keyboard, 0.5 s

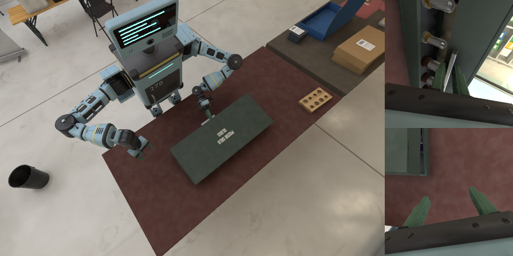R -357 1003 353, 19 98 -4, -61 8 -79, 80. L 27 1111 633, 38 40 -83, 24 -91 -32, 15. Base. Camera 2036, -8 89 45, 100 9 0

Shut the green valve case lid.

L> a2 f13 w3 k1
